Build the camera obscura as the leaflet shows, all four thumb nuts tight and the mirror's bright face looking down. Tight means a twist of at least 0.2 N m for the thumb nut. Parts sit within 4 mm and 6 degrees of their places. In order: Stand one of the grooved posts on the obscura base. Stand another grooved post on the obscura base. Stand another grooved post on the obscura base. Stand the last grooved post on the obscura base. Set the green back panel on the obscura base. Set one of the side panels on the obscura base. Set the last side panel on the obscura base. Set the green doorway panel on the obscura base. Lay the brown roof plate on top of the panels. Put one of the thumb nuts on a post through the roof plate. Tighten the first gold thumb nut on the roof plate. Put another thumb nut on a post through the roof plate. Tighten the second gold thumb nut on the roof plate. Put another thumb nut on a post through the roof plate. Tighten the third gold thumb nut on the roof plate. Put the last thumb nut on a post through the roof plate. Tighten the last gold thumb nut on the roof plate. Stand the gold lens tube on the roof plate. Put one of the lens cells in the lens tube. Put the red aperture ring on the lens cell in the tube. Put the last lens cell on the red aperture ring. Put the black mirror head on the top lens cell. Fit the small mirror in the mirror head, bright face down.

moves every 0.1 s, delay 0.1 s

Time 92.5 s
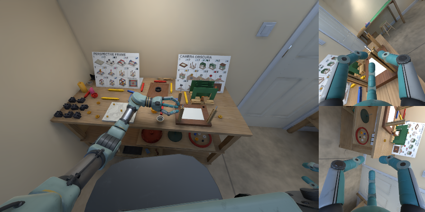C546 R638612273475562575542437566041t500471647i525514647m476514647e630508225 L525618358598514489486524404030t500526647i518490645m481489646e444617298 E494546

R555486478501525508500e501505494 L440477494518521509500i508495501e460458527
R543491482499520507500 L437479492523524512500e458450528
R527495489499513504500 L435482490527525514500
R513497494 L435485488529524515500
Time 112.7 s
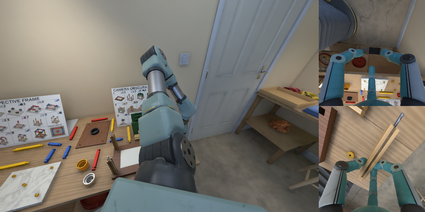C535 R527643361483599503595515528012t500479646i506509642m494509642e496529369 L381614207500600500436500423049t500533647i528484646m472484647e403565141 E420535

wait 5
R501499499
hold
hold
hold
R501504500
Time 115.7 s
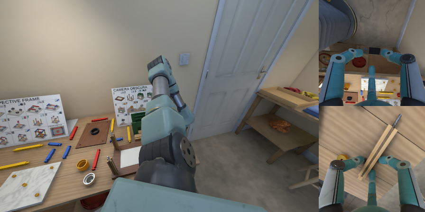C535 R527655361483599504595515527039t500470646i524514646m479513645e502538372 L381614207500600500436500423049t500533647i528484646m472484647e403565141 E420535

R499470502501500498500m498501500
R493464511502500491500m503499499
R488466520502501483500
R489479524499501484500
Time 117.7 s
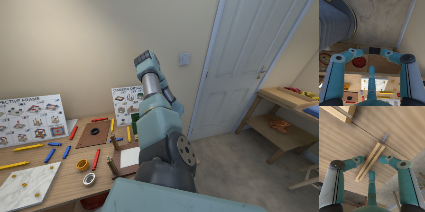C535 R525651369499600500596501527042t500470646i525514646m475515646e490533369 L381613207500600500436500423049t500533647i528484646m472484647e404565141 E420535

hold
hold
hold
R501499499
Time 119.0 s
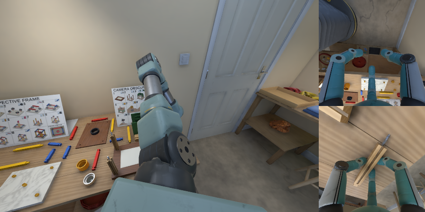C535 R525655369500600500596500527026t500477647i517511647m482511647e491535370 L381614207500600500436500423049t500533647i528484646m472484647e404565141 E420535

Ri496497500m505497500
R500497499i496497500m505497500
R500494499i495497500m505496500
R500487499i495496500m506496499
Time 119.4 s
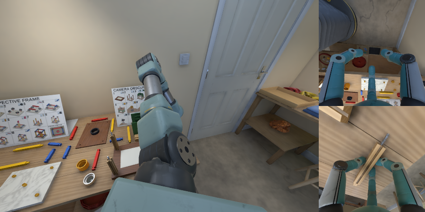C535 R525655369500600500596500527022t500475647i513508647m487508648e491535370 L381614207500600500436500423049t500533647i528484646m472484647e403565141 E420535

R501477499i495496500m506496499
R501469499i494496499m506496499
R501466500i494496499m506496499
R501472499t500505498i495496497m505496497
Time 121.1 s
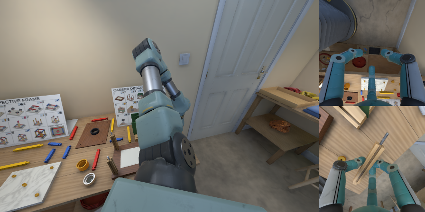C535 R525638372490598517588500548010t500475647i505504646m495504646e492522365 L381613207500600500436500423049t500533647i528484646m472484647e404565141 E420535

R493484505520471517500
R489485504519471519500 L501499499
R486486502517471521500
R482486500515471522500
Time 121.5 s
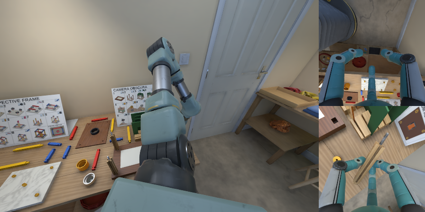C535 R522632375465588532568500574010t500475647i505504646m495504646e505522366 L381613207500600500436500423049t500533647i528484646m472484647e403565141 E420535

R478487497513472524500
R474487494511472525500
R470488492510473526500
R468489490508473527500
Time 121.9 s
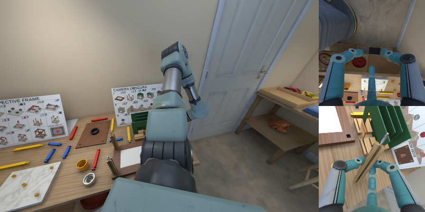C535 R514628375434570528541501591010t500475647i505504646m495504646e519526367 L381613207500600500436500423049t500533647i528484646m472484647e403565141 E420535

R465490489506473528500
R462492487504473528500
R459493485502473528500
R457493484500473528500
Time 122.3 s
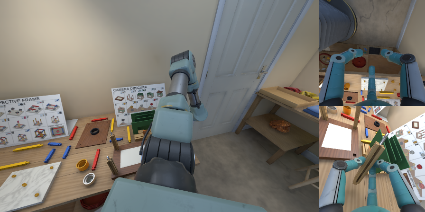C535 R502624371411544509511502599010t500475647i505504646m495504646e527533368 L381613207500600500436500423049t500533647i528484646m472484647e403565141 E420535

R457494483499474528500
R462501484498478524500
R470509486498483518500
R483513491498489511500
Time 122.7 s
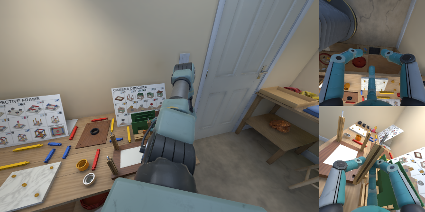C535 R487622365403515481481501598010t500475647i505504646m495504646e530545370 L381613207500600500436500423049t500533647i528484646m472484647e403565141 E420535

R492513495
R499509499
R501506499
hold
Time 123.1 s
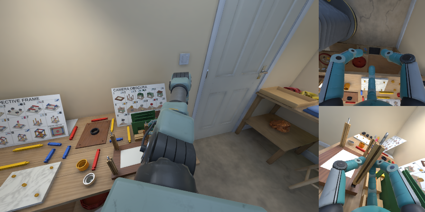C535 R483626363404505472472501596010t500475647i505504646m495504646e528554372 L381613207500600500436500423049t500533647i528484646m472484647e403565141 E420535

hold
hold
hold
R501501499
R500503499
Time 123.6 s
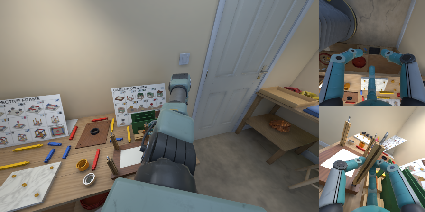C535 R483627363404505472472501596010t500475647i505504646m495504646e528555372 L381613207500600500436500423049t500533647i528484646m472484647e403565141 E420535

R500505499
R501506499
R501508499
R501509499
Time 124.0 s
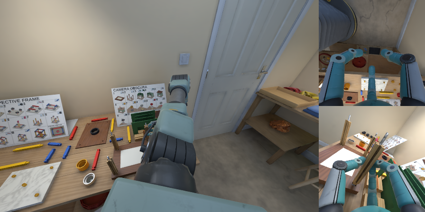C535 R483629363404505472472501596010t500475647i505504646m495504646e527557372 L381613207500600500436500423049t500533647i528484646m472484647e403565141 E420535

R501507499
hold
hold
hold
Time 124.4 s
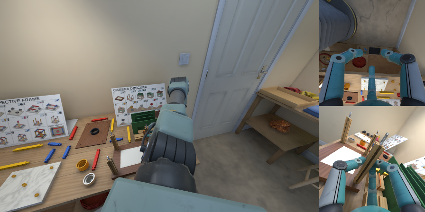C535 R483632363404505472472501596010t500475647i505504646m495504646e526560373 L381613207500600500436500423049t500533647i528484646m472484647e403565141 E420535

R501501498
R501503498
R500506499
R500506500t500516494i483489488m516489488
R500504500t500506498i494496496m506496496
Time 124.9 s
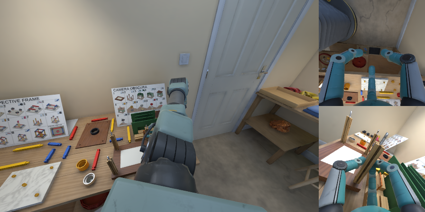C535 R483633363404505472472501596010t500475647i505504646m495505646e526561373 L381613207500600500436500423049t500533647i528484646m472484647e403565141 E420535

Rt500499500i501500500m499500500
R501501499t500498500i501501500m498501500
Rt500497500i502501500m497501500
Rt500497499i503502499m497502499
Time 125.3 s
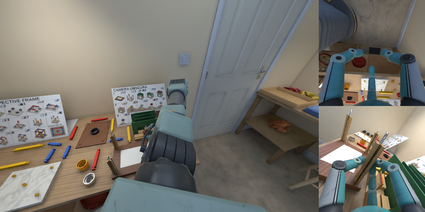C535 R483634363404505472472501596014t500472647i508505646m493506646e525562373 L381613207500600500436500423049t500533647i528484646m472484647e403565141 E420535

Rt500488499i519510499m482509500
Rt500490500i519510501m482509501
Rt500496500i515508501m485508501
Rt500503500
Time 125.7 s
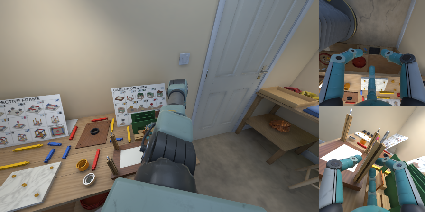C535 R483634363404506472472501596040t500462646i520512646m481512646e526563373 L381613207500600500436500423049t500533647i528484646m472484647e403565141 E420535

R502498499t500506500i502501500m497501500
R508498501t500506500
R516498503m499500500
R528497506
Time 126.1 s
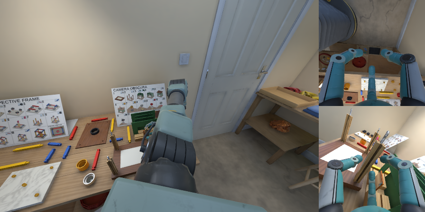C535 R483634363404506472472501596047t500467647i527516647m474515647e526563373 L381613207500600500436500423049t500533647i528484646m472484647e403565141 E420535

R535493508501499500500t500504500i497498500m504498500
R532477506501493498500t500511500i490494500m510494500
R522461503502484497500t500512500i490494500m510494500
R513454500504474495500t500502499i497498499m503498499
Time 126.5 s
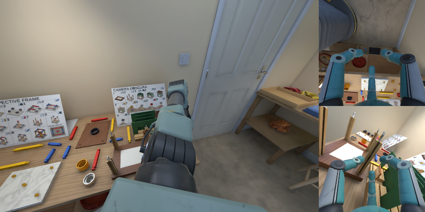C535 R492633366405506470470500596038t500473647i524514647m477513647e526563373 L381613207500600500436500423049t500533647i528484646m472484647e403565141 E420535

R508457498506466494500t500508497i489493495m511493495
R506465498509462494500t500502499i497498499m503498499
R505472499512460494500t500510498i489494496m511494496
R504477499515461496500t500513495i485492492m515492492
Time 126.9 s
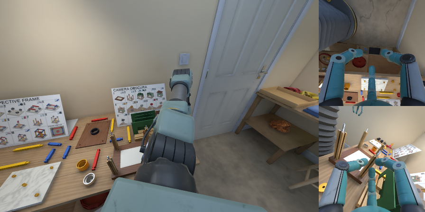C535 R496619365420514442441498581016t500482645i514508644m487507644e529548371 L381613207500600500436500423049t500533647i528484646m472484647e403565141 E420535

R503480500517462498500t500499502i503502502m497502502
R501482501520463499500
R499484502521463501500e500480495
R497487503523464502500
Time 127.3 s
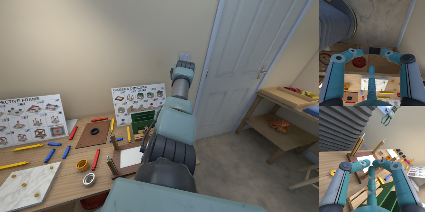C535 R498613364452529417413489547011t500485645i512507644m489506644e529540369 L381613207500600500436500423049t500533647i528484646m472484647e403565141 E420535

R496489505524465504500
R494490507525466505500
R493491509525467506500
R491492510526468507500
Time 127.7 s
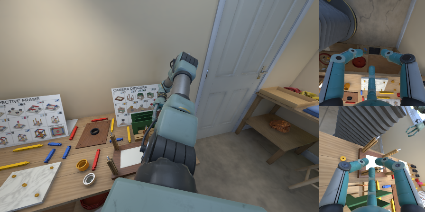C535 R498610366484551415402479506019t500483647i515509646m485509646e528533368 L381614207500600500436500423049t500533647i528484646m472484647e403565141 E420535

R489494512526468508500
R487496514526468510500
R486497516525468510500
R485498518524468511500
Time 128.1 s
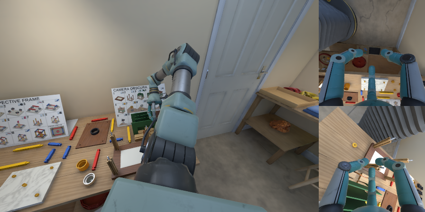C535 R495609370505570429408476469019t500483647i516509646m485509646e527526365 L381614207500600500436500423049t500533647i528484646m472484647e404565141 E420535

R483498520524467512500
R482499523523467513500
R481500524521466513500e502496497
R480501527520465513500
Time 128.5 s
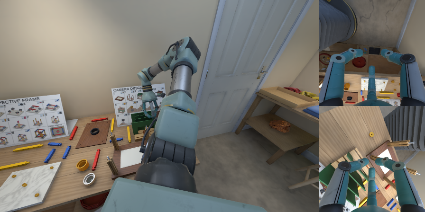C535 R490610378517589459433480428019t500483647i516509646m485509646e527521363 L381614207500600500436500423049t500533647i528484646m472484647e404565141 E420535

R478502528518464514500
R477503531516464514500
R477504532513463514500
R476506534511462513500
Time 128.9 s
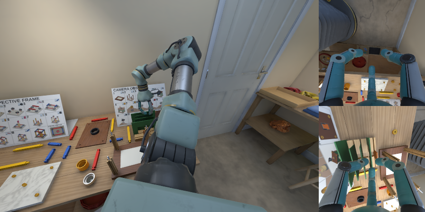C535 R482611388514598485469490405019t500483647i516509646m485509646e528521363 L381613207500600500436500423049t500533647i528484646m472484647e404565141 E420535

R476508534508462512500
R479511529505468510500
R485511522503476507500
R492509513502486504500
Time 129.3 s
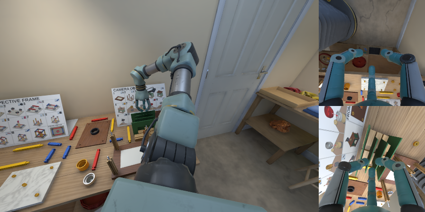C535 R474614400504600498511498401019t500483647i516509646m485509646e527526366 L381613207500600500436500423049t500533647i528484646m472484647e403565141 E420535

R496505507501492502500
hold
hold
hold
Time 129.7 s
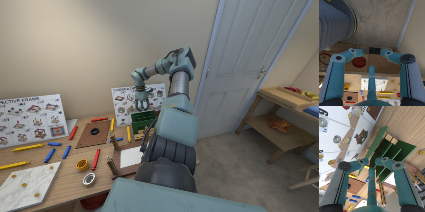C535 R472617403501600500524500403019t500483647i516509646m485509646e526530367 L381613207500600500436500423049t500533647i528484646m472484647e404565141 E420535

hold
R502498502500498501500
R502500504500497501500
R502506504
R501513502
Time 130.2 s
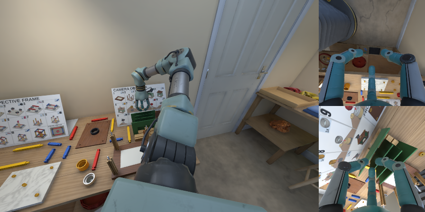C535 R472617404500600500526500403019t500483647i516509646m485509646e526530367 L381613207500600500436500423049t500533647i528484646m472484647e404565141 E420535

R501519500
R501521499
R502518499
R502513499
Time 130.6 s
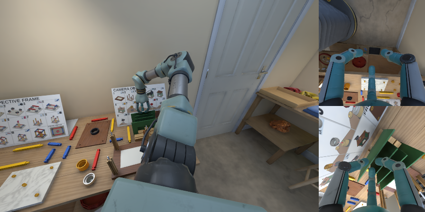C535 R472622405500600500527500404019t500483647i516509646m485509646e525533369 L381613207500600500436500423049t500533647i528484646m472484647e404565141 E420535

R501508499
hold
hold
hold
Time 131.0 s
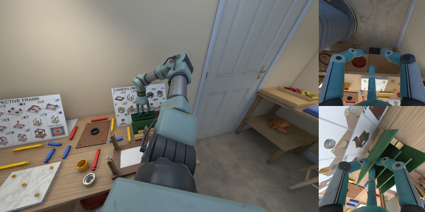C535 R472626405500600500527500404019t500483647i516509646m485509646e525536369 L381613207500600500436500423049t500533647i528484646m472484647e404565141 E420535

Rt500504500i497498501m503498501
Rt500505500
Rt500505500i496498500m504498500
Rt500505500i495497500m505497500
Rt500505500i495497500m505497500
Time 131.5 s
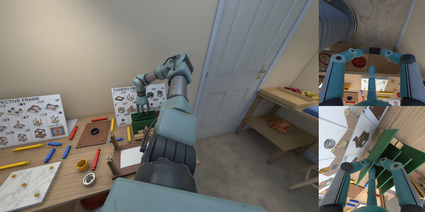C535 R472626405500600500527500404012t500487647i513508647m487507647e525536369 L381613207500600500436500423049t500533647i528484646m472484647e404565141 E420535

Rt500501500i495497500m505497500
Ri494496499m501499499
R501496499i494496499
R501491499t500507497i495496497m506496497
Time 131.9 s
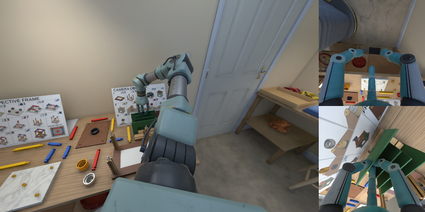C535 R472626405500600500527500404006t500488648i509506648m491506648e525536369 L381613207500600500436500423049t500533647i528484646m472484647e404565141 E420535

R501480499t500511495i491494493m511493494
R501469499t500514493i487491490m515491491
R501456500
R501446501
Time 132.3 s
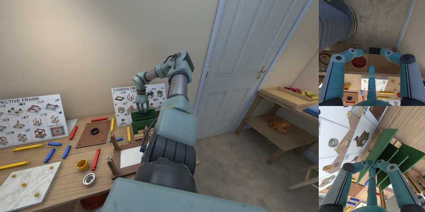C535 R472622405500600500527500404001t500489647i506505646m494505646e525533368 L381613207500600500436500423049t500533647i528484646m472484647e404565141 E420535

R502438501e502473489
R502435500i488492492e501472488
R501440498e500474488
R500449498
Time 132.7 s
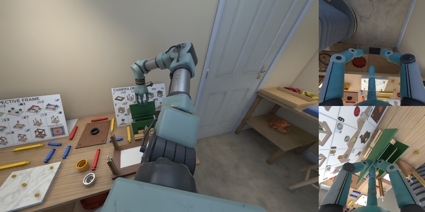C535 R472604406500600500527500404001t500490647i506505646m494505646e527524365 L381613207500600500436500423049t500533647i528484646m472484647e404565141 E420535

R500463497
R501475497
R501485498
hold
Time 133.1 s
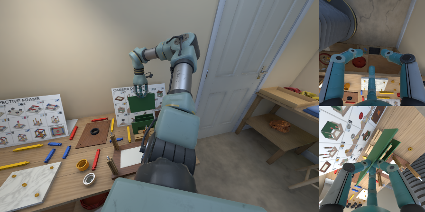C535 R472591405500600500527500404001t500490647i506505646m494505646e526518362 L381614207500600500436500423049t500533647i528484646m472484647e404565141 E420535

hold
hold
hold
R495493492
R488488484501500500500
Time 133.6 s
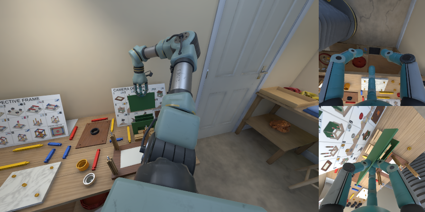C535 R472589405500600500527500404001t500490647i506505646m494505646e526517361 L381613207500600500436500423049t500533647i528484646m472484647e404565141 E420535

R481482468
R478479455501500499500
R479478444501500500500t501513494i489491492m512491492
R482478438502500500500
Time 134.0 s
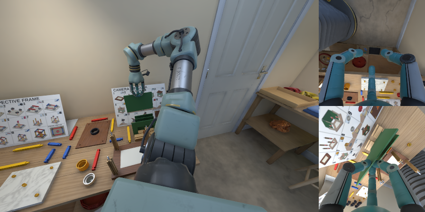C535 R467585398500600501527501404001t500490647i506505646m494505646e525513359 L381613207500600500436500423049t500533647i528484646m472484647e404565141 E420535

R485482435502500501500
R488486434e506486488
R490490433501500502500i488492491
R493493433501500502500
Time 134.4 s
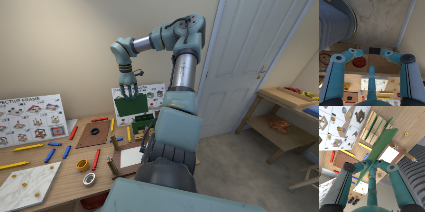C535 R461579378500600503527503404001t500490647i506505646m494505646e527506354 L381614207500600500436500423049t500533647i528484646m472484647e404565141 E420535

R498496438501500503500
R503500446
R506503464499500504500
R507506482498500504500
